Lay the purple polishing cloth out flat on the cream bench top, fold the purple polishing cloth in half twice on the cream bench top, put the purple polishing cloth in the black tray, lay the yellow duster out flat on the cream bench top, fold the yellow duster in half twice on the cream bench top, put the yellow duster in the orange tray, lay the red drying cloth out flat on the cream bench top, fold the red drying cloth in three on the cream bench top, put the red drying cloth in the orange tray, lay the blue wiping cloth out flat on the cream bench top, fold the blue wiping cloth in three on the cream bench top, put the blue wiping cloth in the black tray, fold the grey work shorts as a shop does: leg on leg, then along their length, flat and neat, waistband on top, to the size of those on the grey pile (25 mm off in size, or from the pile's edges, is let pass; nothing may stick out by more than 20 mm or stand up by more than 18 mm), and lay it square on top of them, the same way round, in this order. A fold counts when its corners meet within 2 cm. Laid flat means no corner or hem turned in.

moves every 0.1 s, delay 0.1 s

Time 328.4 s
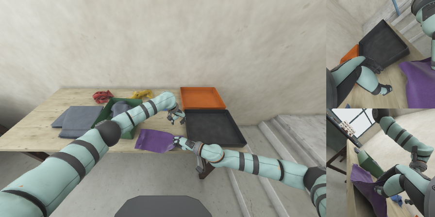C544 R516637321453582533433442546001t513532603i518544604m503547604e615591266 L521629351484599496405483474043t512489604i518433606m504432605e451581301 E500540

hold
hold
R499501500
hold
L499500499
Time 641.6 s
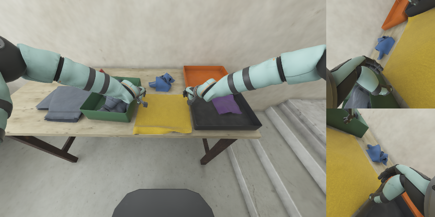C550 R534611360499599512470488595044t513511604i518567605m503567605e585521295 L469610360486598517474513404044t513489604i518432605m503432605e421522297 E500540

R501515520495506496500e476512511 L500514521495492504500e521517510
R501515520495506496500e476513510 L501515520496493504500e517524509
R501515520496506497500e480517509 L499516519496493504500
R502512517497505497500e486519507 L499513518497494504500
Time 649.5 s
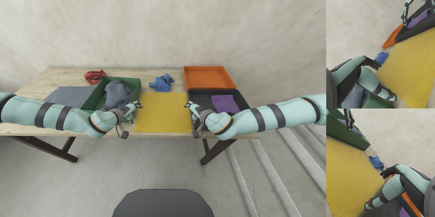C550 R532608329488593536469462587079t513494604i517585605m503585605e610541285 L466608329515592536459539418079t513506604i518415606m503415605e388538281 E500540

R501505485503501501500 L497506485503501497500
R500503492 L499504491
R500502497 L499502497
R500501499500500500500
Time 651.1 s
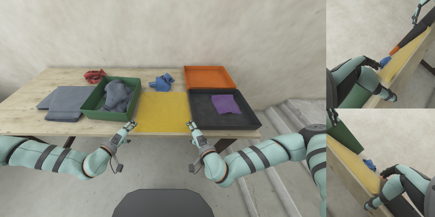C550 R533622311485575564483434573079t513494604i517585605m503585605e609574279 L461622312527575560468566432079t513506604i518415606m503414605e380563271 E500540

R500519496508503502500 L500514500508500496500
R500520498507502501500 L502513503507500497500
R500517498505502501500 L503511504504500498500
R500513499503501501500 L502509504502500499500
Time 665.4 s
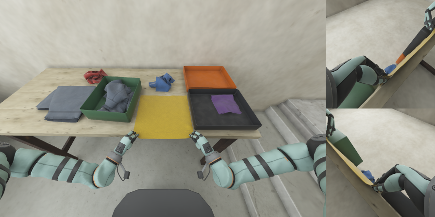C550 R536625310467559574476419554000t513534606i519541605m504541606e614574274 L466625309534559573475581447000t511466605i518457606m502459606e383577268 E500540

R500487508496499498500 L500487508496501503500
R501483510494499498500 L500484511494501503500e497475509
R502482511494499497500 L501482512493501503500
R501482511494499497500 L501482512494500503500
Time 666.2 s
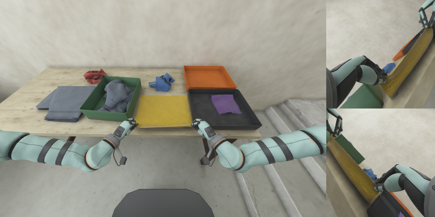C550 R536611320470574560467433566000t513535606i519541605m504540606e617551277 L466610320530573561467568435000t511465605i518457606m502459606e381557274 E500540

R499487517494500497500 L501488517494499504500
R499488518494501497500 L501489518494499504500
R500488518494501497500 L501488518495498505500
R500488517494501497500e494477504 L501487518495498505500
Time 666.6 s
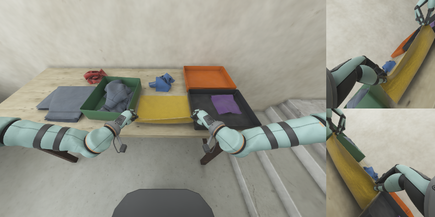C550 R536606326474580554465440572000t513535606i519541605m504540606e616544278 L467606326525580555464561429000t511465605i518457606m502459606e382549276 E500540

R499488516494501497500 L501487517494498504500
R499487517494501497500 L500488517494498504500
R500487517494501497500 L500488517495498504500e509477507
R501488518494501497500 L500488517495498505500
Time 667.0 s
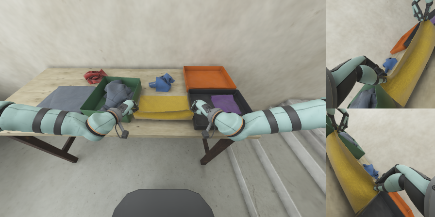C550 R536601334478586546463449578000t513535606i519541605m504541606e614535280 L467600334518586548463552423000t511465605i518457606m502459606e386541279 E500540

R500488518494501497500 L500487517495498505500
R500489518494501497500 L500489517494498504500
R499496518493501497500 L500496518494498504500
R499504518493502497500e480486512 L500505518494497505500
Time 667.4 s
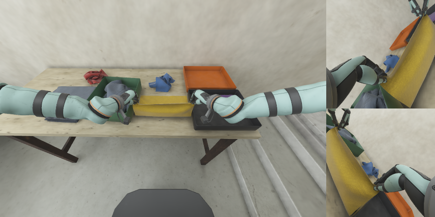C550 R536596342483591538462458583000t513535606i519542605m504541606e610526281 L466595342511590541462542418000t511465605i518457606m502459606e390532282 E500540

R500509519493503497500 L500509518494496505500
R500510519493502496500 L501510518495496505500e521492514
R500510518494502496500 L502510518495496506500
R500511517494503497500 L501510517494496506500
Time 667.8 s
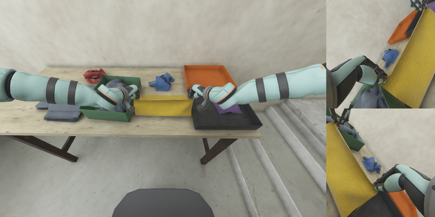C550 R536599352489596527463471588000t513535605i519542605m504541606e599521287 L466599351501595532464530412000t511465605i518457606m502459606e400528289 E500540

R499511517493503497500 L500511518494496506500
R499511518493502497500 L500510519494496505500
R500512518494502497500 L500511517495496504500
R500513517495503497500t501515495 L501512517495496504500
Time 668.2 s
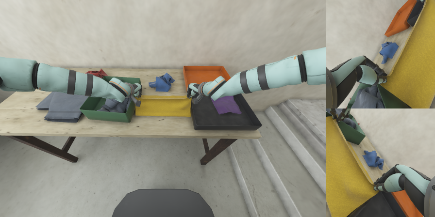C550 R536603359493598518465481592000t513535605i519542605m504541606e591519292 L466603359493597524467520408000t511465605i518457606m502459606e407527293 E500540

R499513516495503498500e475502511 L501513516495496504500
R499514515495503498500e476506511 L501514515496496504500
R499515515495503498500e473507510 L501515514496497504500
R500514515495503498500e469505510 L501514514496497504500
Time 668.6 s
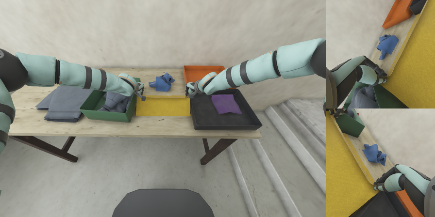C550 R535609366497600509468490594000t513535606i519542605m504541606e580520297 L466608366486598515472511405000t511465605i518457606m502459606e417528298 E500540

R500511511496503498500 L500510512497497503500
R499508508e473502505 L499509508498498502500
R499502505e486501502 L499504504499499501500
R500501500e494501501
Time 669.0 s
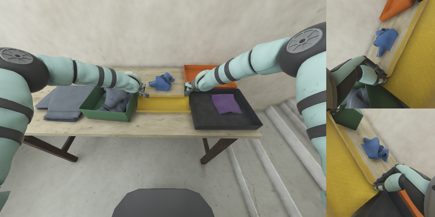C550 R535614371499600503471497596000t513536606i519542605m504541606e567521299 L466613371481598509475504403000t511465605i518457606m502459606e424532300 E500540

Re497501501
Re499500500
Re499500500
Re499500500
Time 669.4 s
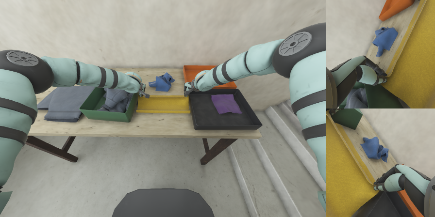C550 R535614372499600504471496596000t513536606i519542605m504541606e566522300 L466614372481598509475504403000t511465605i518457606m502459606e424532301 E500540

L500500498
hold
R500501498
hold
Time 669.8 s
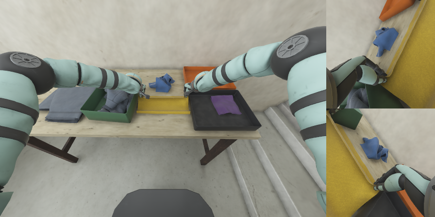C550 R535615373499600504471496596000t513536606i519542605m504541606e566523301 L466615372481598509475504403000t511465605i518457606m502459606e424533301 E500540

R500502499499500500500e498502501 L500501500
R501504500498501499500 L500503501498499501500
R500506502497502498500 L500505504496498501500
R499506504495502499500 L500505506496498501500
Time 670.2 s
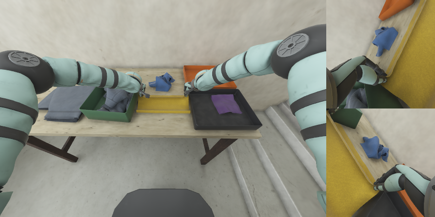C550 R535615373500600502472499596000t513536606i519542605m504541606e566523301 L466614372480598506476501403000t511465605i518457606m502459606e426533301 E500540

R500509504494501499500 L500508506495498501500
R501508505495501499500 L501508507495497501500
R501508506495502499500 L500507507495497502500
R501508506495502499500 L499507506495498502500
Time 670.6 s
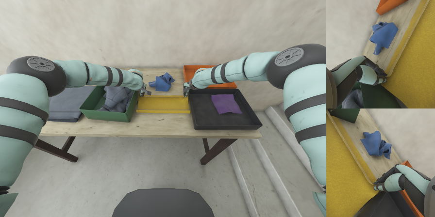C550 R535618375502600494474506596000t513536605i519542605m504541606e570531302 L466617375479598499480494402000t511465605i518457606m502459606e429537302 E500540

R501508505495502498500 L499507506496498501500
R501508505495502498500 L500508506496497501500
R501507505496502499500 L500506505496498501500
R500506503497501499500 L499505503497499501500
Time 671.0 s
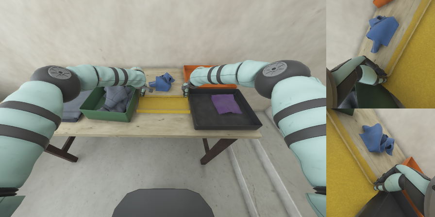C550 R536621378504599485478515596000t513536605i519542605m504541606e569540303 L466620378477597490484486402000t511465605i518457606m502459606e435543303 E500540

R500503501 L499503501
R500502499
R500501499500500500500 L500500499500500500500
hold
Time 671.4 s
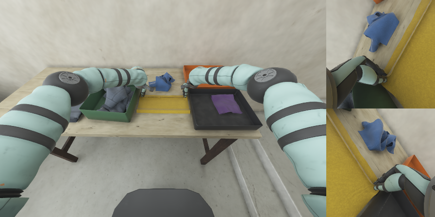C550 R536623379504598482479518596000t513536605i519542605m504541606e567543304 L466622379476596487485483403000t511465605i518457606m502459606e437546304 E500540

hold
hold
L499500498
R500499498
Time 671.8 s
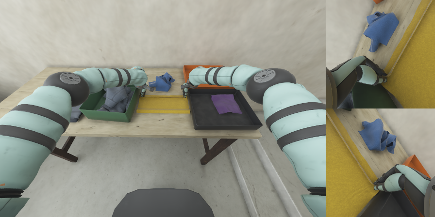C550 R536623379504598482478518596000t513536605i519542605m504541606e567544304 L466622379476596487485483403000t511465605i518457606m502459606e437547304 E500540

hold
hold
R501500498500503500500 L499501499500498500500
R501500498499505500500 L499501499499496499500
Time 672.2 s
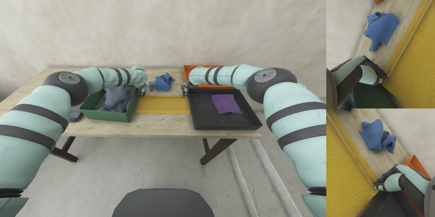C550 R536623379504598482479518596000t513536605i519542605m504541606e567543304 L466622379476596487485483403000t511465605i518457606m502459606e437546304 E500540

R501501500498507500500 L499501499499494498500
R500501500498509500500 L499501500499492498500
R500501500498510499500 L499501500499491498500
R500501500498510499500 L499501499499491498500
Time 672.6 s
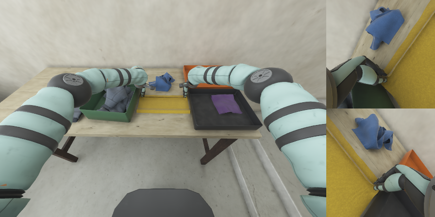C550 R536623379501598479491521597000t513536605i519542605m504540606e565544304 L466622380481597483495482402000t512465605i518457606m502459606e438548304 E500540

R501501499498509500500 L499501499499491498500
R501500499498509500500 L498501500499492498500
R501500500498510500500 L499501500499492498500
R500501500498510500500 L499501499499491498500
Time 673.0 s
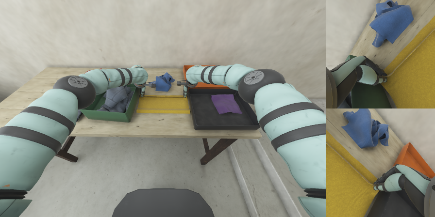C550 R536623379498597476505525597000t514536606i519542605m504540606e562545304 L466622380487597479507480402000t512465605i518457606m502459606e440549304 E500540

R500501499498510499500 L499501499500491497500
R500501499498510499500 L498500499500492498500
R500500499499508500500t500513495i498491496m500495497 L498500499499494498500
R500500499499505500500t500512496i498492497 L499501499499495499500
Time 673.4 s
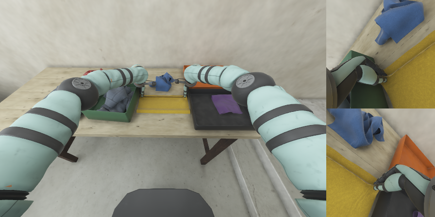C550 R536623380495596473520528594000t514536606i519542606m504540606e558547304 L465622380493597477519478404000t512465605i518457606m502459605e442551304 E500540

Rt500508497i498494497m500497498 Lt502488496i499509497
R500501499 Lt502489496i499508497m501504498
Lt502493498i499506498m501503499
hold
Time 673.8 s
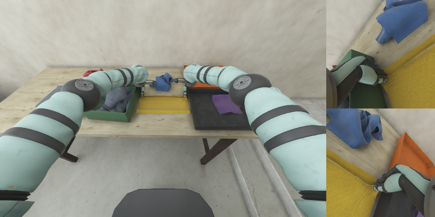C550 R536623380494596472522528593000t513534606i519541605m504540606e557548304 L465623380494597476522477405000t512465605i519457606m503459606e443552304 E500540

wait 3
L500499498
hold
Lt502491497
hold
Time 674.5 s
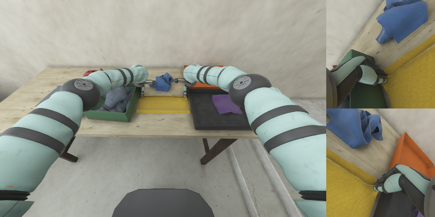C550 R536623380494596472522528593000t513534606i519541605m504540606e557548304 L465622380494597476522477405000t512465605i518458606m503459606e443552304 E500540

Li499506497m501504498
R500500498501500500500t500509498 Li499506498m501503498
R500500499502500500500t500503499i499501500m500503500 L500500499502501500500t501497498i499501499m500498499
R500500500503499500500t500494499i500512502m500512500 L500500500503501500500t501507500i499492500m499490500e500495500
R501499500503499499500t500488499i500515501m500516500 L500500500503502500500t501513500i499487500m500486500
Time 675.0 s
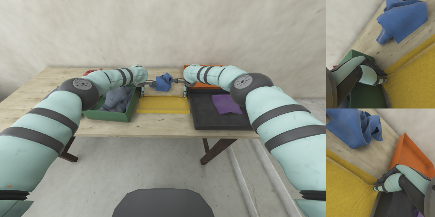C550 R535623380494596474522527594000t512533606i518542605m504542606e557547304 L465622380494597477521479405000t511466605i518457606m504457606e442551304 E500540

R501499500503499499500t501488498i499516499m500513499 L500499500503502500500t501513500i500483500m500488500
R500499500503498500500t500492499i499510498 L500499500503502500500t500508499i500491499m500489499
R500500500503498500500i500504499m500503500e504502500 L500499501503501500500m500492499
R500500500 L500500500t500501500
